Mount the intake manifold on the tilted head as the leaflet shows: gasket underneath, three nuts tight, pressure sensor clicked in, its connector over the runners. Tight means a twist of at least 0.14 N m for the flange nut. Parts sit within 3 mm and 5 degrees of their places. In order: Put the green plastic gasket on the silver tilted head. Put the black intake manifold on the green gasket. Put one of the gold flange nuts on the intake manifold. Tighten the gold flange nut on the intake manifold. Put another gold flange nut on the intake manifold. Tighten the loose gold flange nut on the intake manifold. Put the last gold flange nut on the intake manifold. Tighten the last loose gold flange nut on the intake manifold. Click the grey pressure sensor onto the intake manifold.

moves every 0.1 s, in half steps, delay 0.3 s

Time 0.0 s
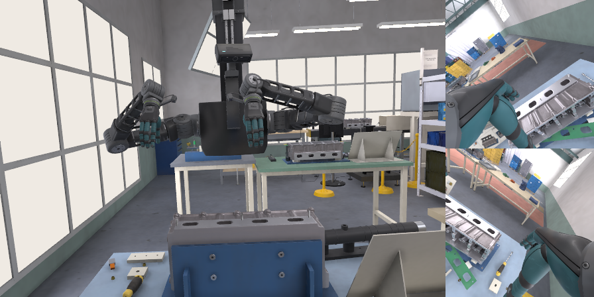C508 R436535534500600501498501400096t515488623i521606624m504606625r487607622e377536605 L524536515500600500501500600096t515512623i521394624m504394625r487393622e610513561

hold
Rm500498500
Ri498500500m500481499r500489501
Ri496500500m500456485r500458494
Ri495500500m502444462r502436467
Rm502458456r503448447
Ri498500500m502481468r502476456
Rr501496478
Rm500499493r500499493
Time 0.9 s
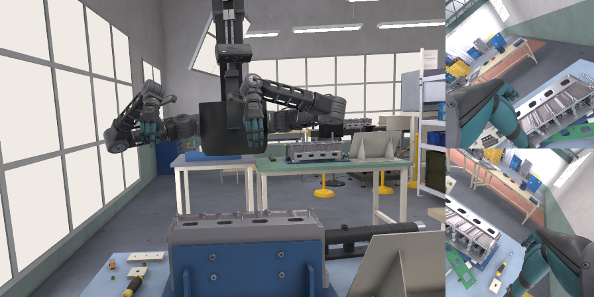C508 R436535534500600501498501400076t515488623i517605624m505553600r488551604e377536605 L524536515500600500501500600096t515512623i521394624m504394625r487393622e610513561

Rm500500495r500500495
R499480516
R500450540r500501498e494472506
R501430558e490456512
R501424562e490446515 Le500500500
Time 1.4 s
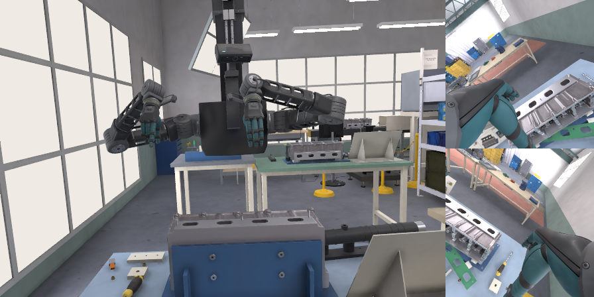C508 R436535534500600501498501400072t515488623i516605624m506544575r490539567e377536605 L524536515500600500501500600096t515512623i521394624m504394625r487393622e610513561

R501424562e491442518 Le500500500
R501424562e494446517
R501424562e498446515
R501426562e500450512
R502426560e503452507
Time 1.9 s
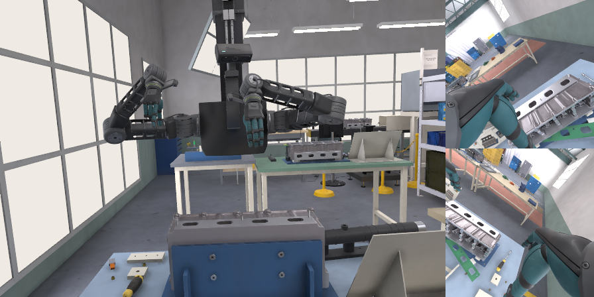C508 R437516549499600500498500400072t515488623i516605624m506544574r490540566e375525608 L524536515500600500501500600096t515512623i521394624m504394625r487393622e610513561

R501428558e502452511
R500444545e503458514
R498470525
R500492507
hold
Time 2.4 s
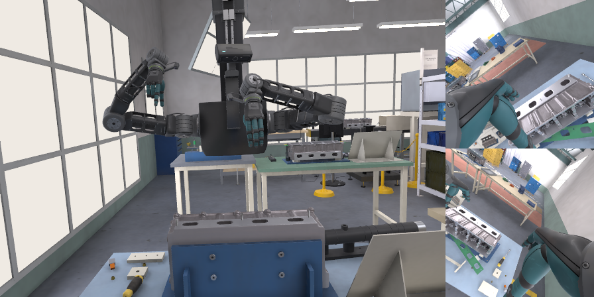C508 R437497564499600500498500400072t515488623i516605624m506544574r490540566e375511611 L524536515500600500501500600096t515512623i521394624m504394625r487393622e610513561

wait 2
R503502499501500498500
R507504497502498497500
R513508494504496493500
R519514493506496490500
R526518493509496487500
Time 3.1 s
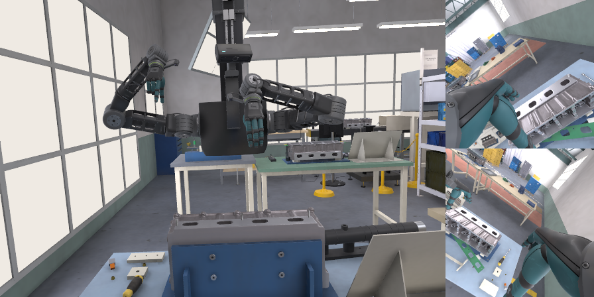C508 R437495566500600501498501400072t515488623i516605624m506544574r490540566e375509612 L524536515500600500501499600096t515512623i521394624m504394625r487393622e610513561

R530520493510494485500
R536522492514492483500
R541526491517494477500
R546528491519494474500e501518487
R549528493521494471500e504520483
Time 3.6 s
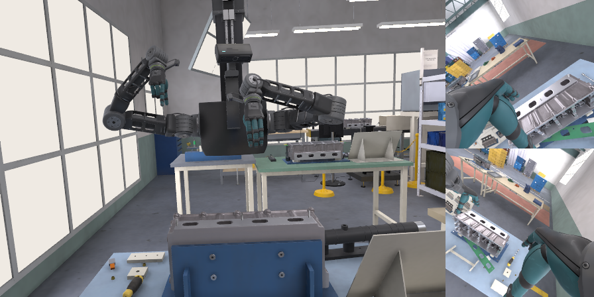C508 R443499565509599508503507400072t515488623i516605624m506544574r490540566e375510611 L524536515500600500501499600096t515512623i521394624m504394625r487393622e610513561

R554528497525494468500e502526482
R558528499529496466500e502522485
R559526500534498462500e500526488
R560522503536498459500e503528488
R562518504541500458500e501536487
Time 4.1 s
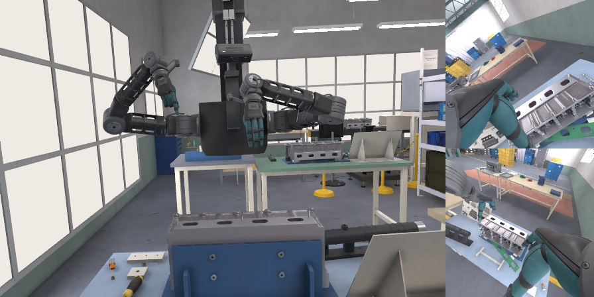C508 R456506564531591526512524404072t515488623i516605624m506544574r490540566e376514607 L524536515500600500501500600096t515512623i521394624m504394625r487393622e610513561

R562514504545504455500e503536488
R559508500551508454500e502536489
R554502497556510453500e504540493
R549496491561512453500e504542493
R543494485563514453500e503544499
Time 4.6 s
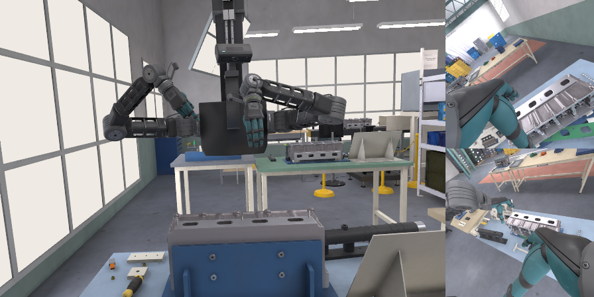C508 R474510565560560553525549416072t515488623i516605624m506544574r490540566e377522603 L524536515500600501501499600096t515512623i521394624m504394625r487393622e610513561

R537492476568516453500e506546499
R529492466575518453500e505550503
R520494451580520453500e505550508
R510502440583522456500e503550514
R502512430586522458500e504550517
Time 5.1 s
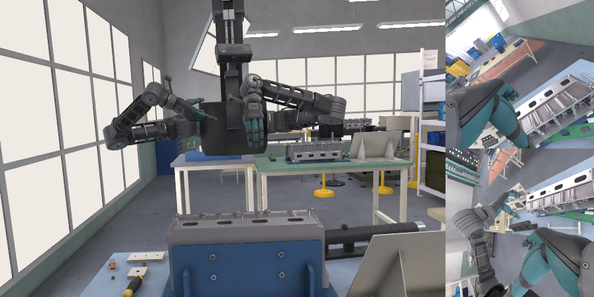C508 R487506563579496561544573447072t515488623i516605624m506544574r490540566e378534602 L524536515500600501501499600096t515512623i521394624m504394625r487393622e610513561

R492528419590522460500e504550519
R485544412591524461500e507552523
R477564409595524463500e505552529
R470584410597524463500e507552533
R465606414599524464500
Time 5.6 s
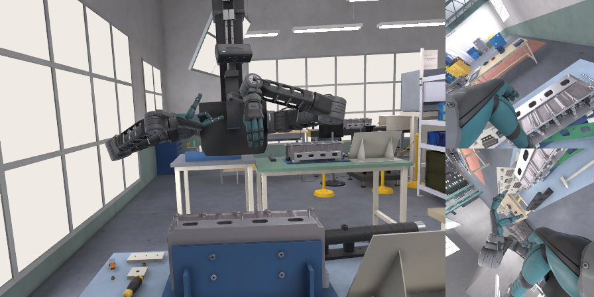C508 R489506545572433515569573495072t515488623i516605624m506544574r490540566e379547605 L524536515500600501501499600096t515512623i521394624m504394625r487393622e610513561

R462628421598526465500
R459648434599526468500
R458664450599524468500
R460676470600526469500
R466674486599530471500
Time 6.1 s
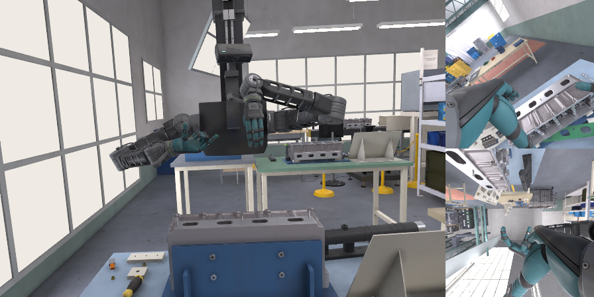C508 R480530519543435437590534526072t515488623i516605624m506544574r490540566e381559613 L524536515500600500501500600096t515512623i521394624m504394625r487393622e610513561

R478648500589530476500
R490612508575528484500
R499580513561524489500
R504564519554520494500
R507556526550516496500e520526506
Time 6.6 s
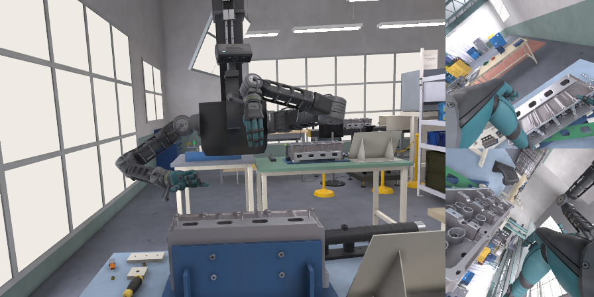C508 R469576510511504401599488511072t515488623i516605624m506544574r490540566e383569625 L524536515500600501501499600096t515512623i521394624m504394625r487393622e610513561

R508550531548514495500e520528506
R510548537547512497500e520526506
R509542541543510499500e518522505
R510536544540508500500e518518505
R511534545539508499500e516518505
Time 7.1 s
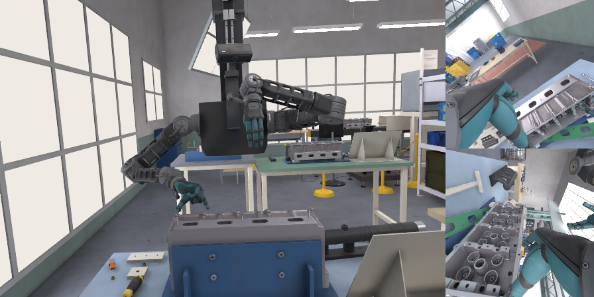C508 R470595516497551414597482485072t515488623i516605624m506544574r490540566e388577628 L524536515500600500501500600096t515512623i521394624m504394625r487393622e610513561

R511530545536506499500e514518504
R510524544532504499500e514516504
R506520542529502499500e513514506
R506516539525502502500e512512503
R505514537522502502500e511510502
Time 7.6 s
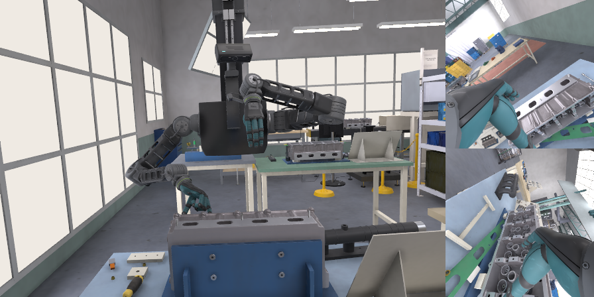C508 R472606529492578438595488472072t515488623i516605624m506544574r490540566e393582629 L524536515500600501501499600096t515512623i521394624m504394625r487393622e610513561

R506512532521502501500e509508501
R504508527516500501500e509506501
R503506521513500501500e506506502
R502504515509500501500e504504500
R501502510506500502500e503504499
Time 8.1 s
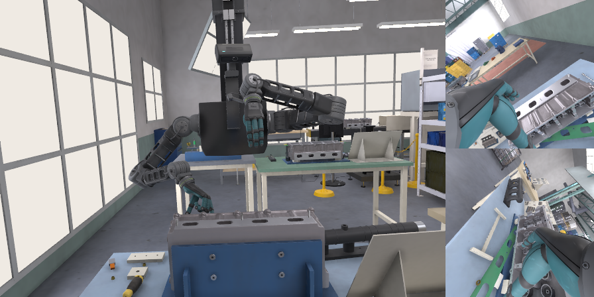C508 R474611540490590457595495469072t515488623i516605624m506544574r490540566e396585630 L524536515500600501501499600096t515512623i521394624m504394625r487393622e610513561

hold
hold
R499504494t500501500i500499500
R498528473t500505501i500496501
R499556450t500504501
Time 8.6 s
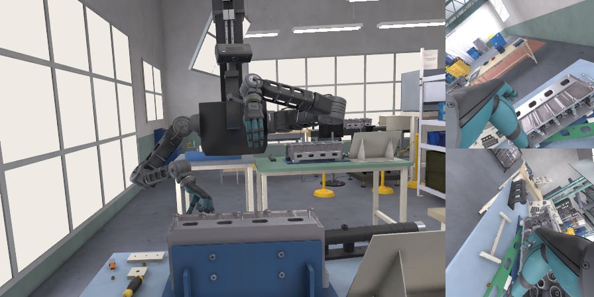C508 R474612544489593464595499469072t515488623i516605624m506544574r490540566e397586630 L524536515500600501501499600096t515512623i521394624m504394625r487393622e610513561

R500570436501500498500t500506502i500493502
R500570436t500512503i500487503m500500498r500500498
R499570438t500505501i499494501m501500500r500500499
R499566442498500499500t500511501i500490501m500500498r500500498
R499542461t500517501i500483501m500500497r500500497
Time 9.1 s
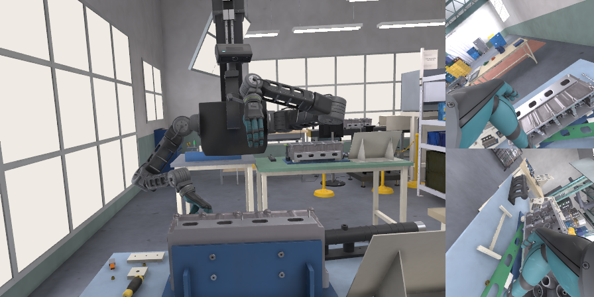C508 R474622535490593464595499469065t515492624i516601625m506544574r490540566e400588626 L524536515500600500501500600096t515512623i521394624m504394625r487393622e610513561

Rt500522500i501479500
Rt500491498i500511498m500500502r500500502
hold
Rt500481498
hold
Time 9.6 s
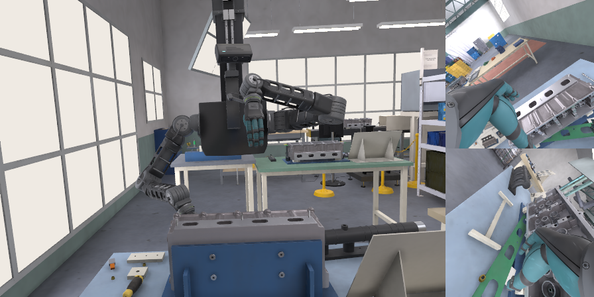C508 R474634523490593464595498469032t515513627i516578628m506544571r490540562e406591620 L524536515500600500501500600096t515512623i521394624m504394625r487393622e610513561

R500506500
R500530496
R502556489500498500500
R504562490
R503552492e519512500
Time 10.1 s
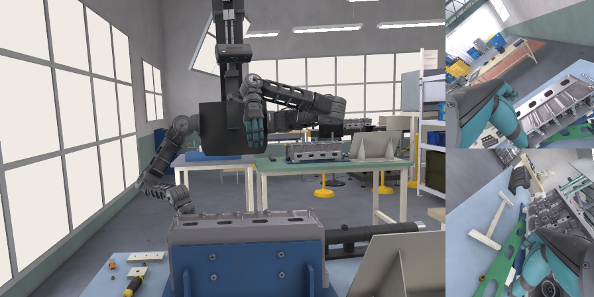C508 R474635523490593464595498469059t515497624i515597625m506544574r490540566e406591620 L524536515500600500501500600096t515512623i521394624m504394625r487393622e610513561

R499538497e515510502
R500526500
R500514500
hold
hold
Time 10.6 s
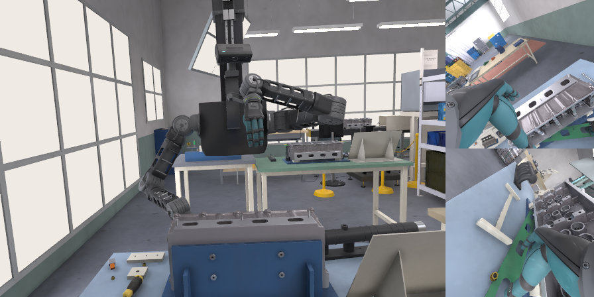C508 R474648521491593464595498469059t515496624i515597625m506544574r490540566e410594620 L524536515500600501501499600096t515512623i521394624m504394625r487393622e610513561

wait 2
R498502499
R498504499t500505500i500495500
R498504499
Ri500495500
Rt501506500i500495500
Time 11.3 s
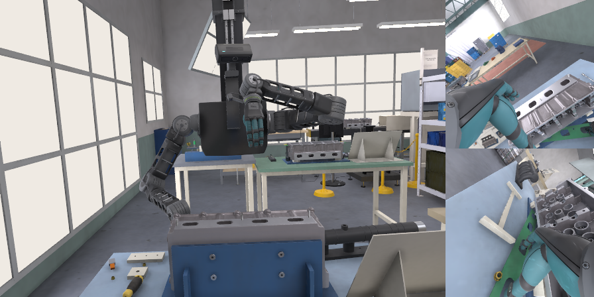C508 R474650521490593464595498469059t515496624i515597625m506544574r490540566e410594620 L524536515500600500501500600096t515512623i521394624m504394625r487393622e610513561

Rt501506500
Rt501503500i500499500
Rt501506501i500496500
Rt501509501i500492500m500500497r500500497
Ri500492501
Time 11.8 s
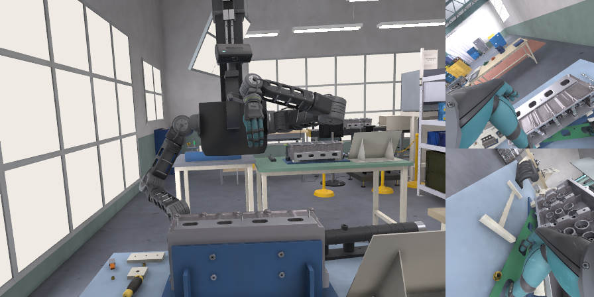C508 R474650521490593464595498469053t514499624i515591625m506544574r490540566e410594620 L524536515500600500501500600096t515512623i521394624m504394625r487393622e610513561

Rt501511501i500491501m500500497r500500497
Rt502511501m500500497r500500497
Rm500500497
Rm500500497r500500497
hold
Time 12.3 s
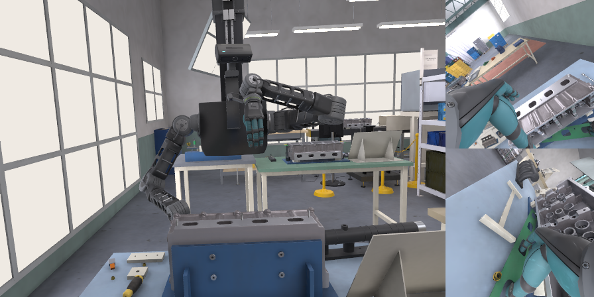C508 R474650521490593464595498469052t514500624i515590626m506544571r490540563e410594620 L524536515500600500501500600096t515512623i521394624m504394625r487393622e610513561

Rm500500497r500501498
hold
R501498498506498499500
R501494498510498499500m500501499r500501499
R500492496513498499500
R499492497513498499500
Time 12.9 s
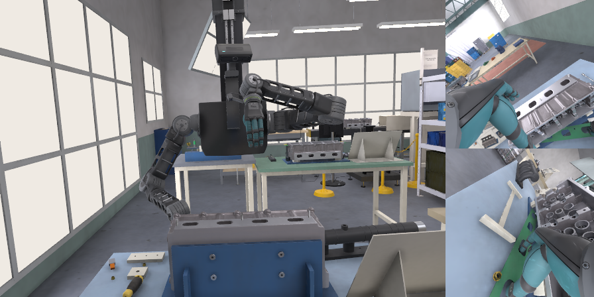C508 R474650521490593464595498469052t514500624i515590626m506544566r490541559e410594620 L524536515500600500501500600096t515512623i521394624m504394625r487393622e610513561

R499492497510496499500
R498496499508496498500t500506500i500495500
R500498500506492499500
R500498500503490499500t500496499i500506499m500500506r500499505
R498498499500488500500
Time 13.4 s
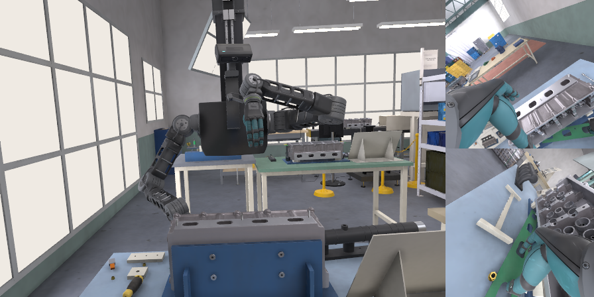C508 R474648521491596473596501472042t515508625i515584626m506545565r490542558e411593615 L524536515500600500501500600096t515512623i521394624m504394625r487393622e610513561

R498498499500490500500t500495500m500500506r500499506
R499500502m500499505r500499505
hold
R500496500t500493500i500507500
R502482501t500492500i500509500
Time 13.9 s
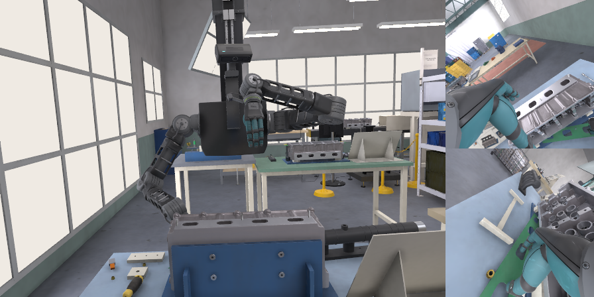C508 R474648521494596474598501480046t515505624i515588625m506545571r490541564e410592612 L524536515500600500501500600096t515512623i521394624m504394625r487393622e610513561

R505472503t500493500
R519474503496502500500
R536484499491504499500
R552492497488506500500
R558496494486506500500
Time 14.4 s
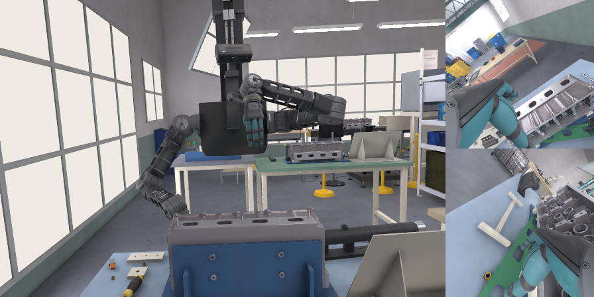C508 R475644521494596474598501480058t515497624i515597625m506543574r490540566e409591612 L524536515500600500501500600096t515512623i521394624m504394625r487393622e610513561

R561496494484506499500
R562496492484506499500
R561496494486506500500
R554496494487504499500
R531498496
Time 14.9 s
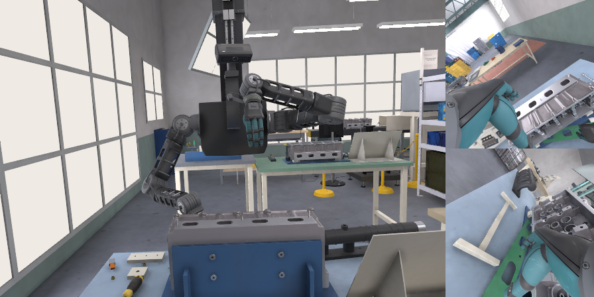C508 R488642520492593463597498475059t515496625i515597625m506543574r490540566e415595613 L524536515500600501501499600096t515512623i521394624m504394625r487393622e610513561

hold
hold
R500500500500502500500
R500500500
R500500500500500500500
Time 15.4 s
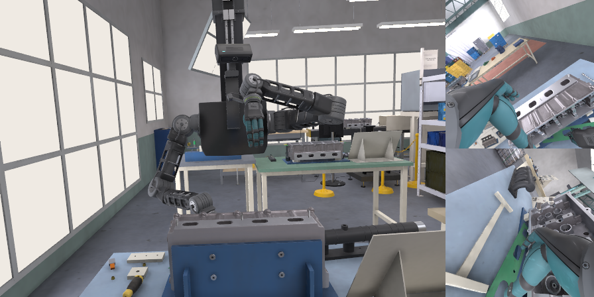C508 R497641518492590457596496473059t515496625i515597625m506543574r490540566e422598613 L524536515500600500501500600096t515512623i521394624m504394625r487393622e610513561

hold
hold
R501518491501500503500i500499500
R502534482501502503500
R502534482501502503500
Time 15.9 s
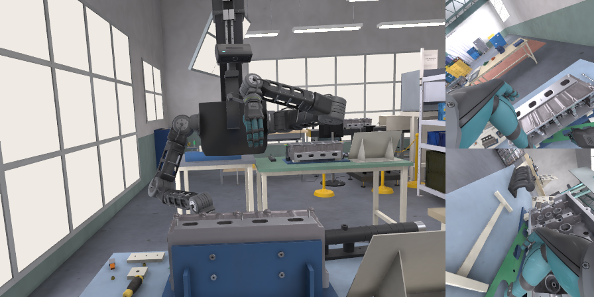C508 R497641518492590457596496473059t515496625i515597625m506543574r490540566e422598613 L524536515500600500501500600096t515512623i521394624m504394625r487393622e610513561

R500524488
R498520496
R498518499
R503512499
R500510500i500501500
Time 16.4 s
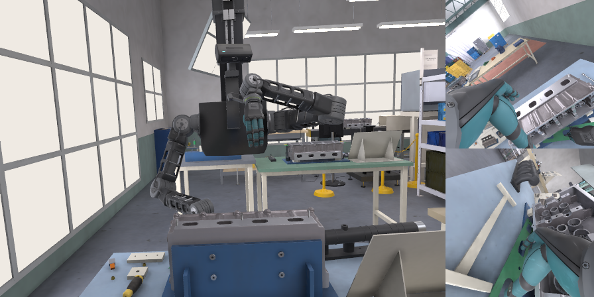C508 R497648515490590457596498472058t515496625i515596625m506543574r490540566e425598611 L524536515500600500501500600096t515512623i521394624m504394625r487393622e610513561

hold
hold
Ri502502501
hold
Ri502503500
hold
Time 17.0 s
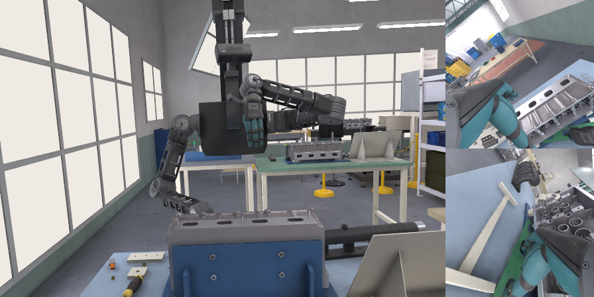C508 R497649515491590457596496472058t515496625i514595625m506543574r490540566e425599612 L524536515500600501502499600096t515512623i521394624m504394625r487393622e610513561

Ri503504499
R501506498502500504500
R500504500502496504500
R502502501501492503500i501501500
R500500504501492503500
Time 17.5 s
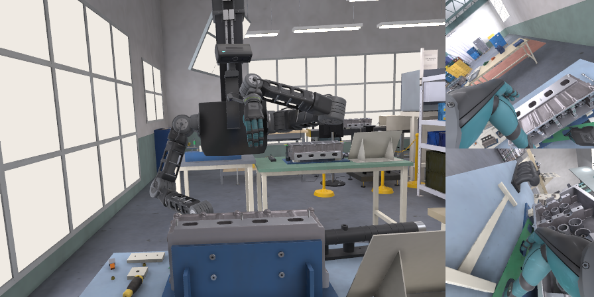C508 R497649515491590456596496472058t515496625i514596626m506543574r490540566e425599612 L524536515500600501501499600096t515512623i521394624m504394625r487393622e610513561

R498502503502494501500i499498500
R499504502i499498500
Ri499498500
hold
hold
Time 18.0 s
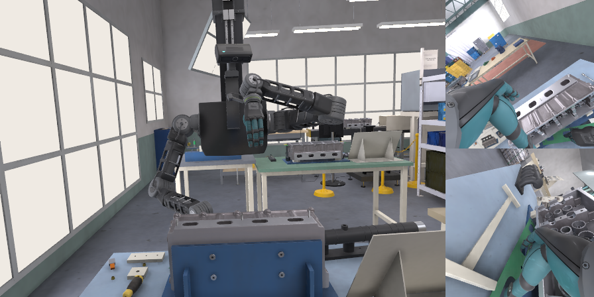C508 R497649516492590457597498477060t515496625i516599625m506543574r490540566e424598610 L524536515500600500501500600096t515512623i521394624m504394625r487393622e610513561

hold
R501502498t500504500i500495500
hold
Rt500505500i500495500
Rt501505500i500495500
Rt501505500
Rt501504501r500500499
